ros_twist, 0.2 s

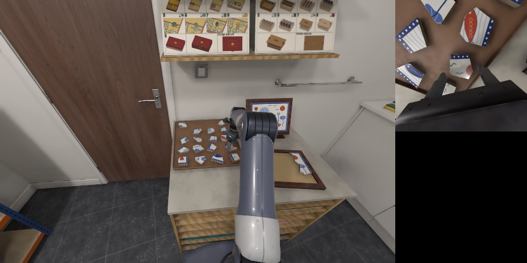R 648 -129 861, 0 -1 -100, 73 -68 0, 75. Base. Camera 27 145 1492, 77 -7 -63, -10 -100 0

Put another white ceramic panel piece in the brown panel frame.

twist: {linear: {x: 0.000, y: 0.001, z: -0.014}, angular: {x: 0.00, y: 0.00, z: 0.00}}
gripper: {position: 0.075}
cmd_vel: {linear: {x: 0.000, y: 0.000}, angular: {z: 0.00}}
